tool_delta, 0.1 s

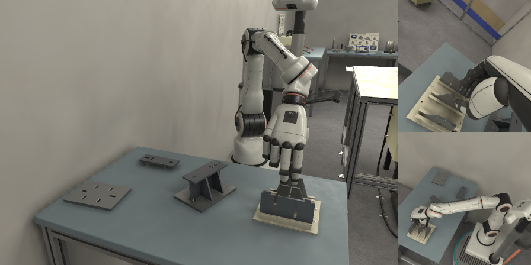R 248 428 750, -1 100 1, -39 1 -92, 16, tips 21 48 177, 34 85 178, 9 85 178, -14 57 94, -30 55 85. Base. Camera 547, -1 37 93, 100 2 0

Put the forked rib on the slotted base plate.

R505499523499500500501t500500500i500500500m500500500r500500500l500500500 B500500500
